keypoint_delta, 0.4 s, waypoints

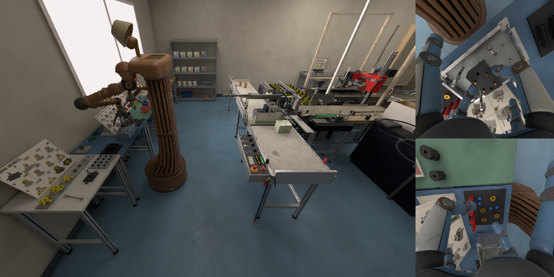R -1042 902 2023, 0 100 0, 67 0 -75, 60, tips 0 -40 178, 146 0 157, 0 40 179, -146 0 157. L -1016 946 1644, 2 99 -11, 17 -11 -98, 48, tips 0 33 178, 121 0 175, 1 -35 178, -116 0 177. Base. Camera 1101, 0 58 82, 100 0 0

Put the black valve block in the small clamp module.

R500500501498501503504500496t500500500i500500500m500500499r500500500 L500523499497502516502498487t500473485i500500500m501539476r500500500 B500500500
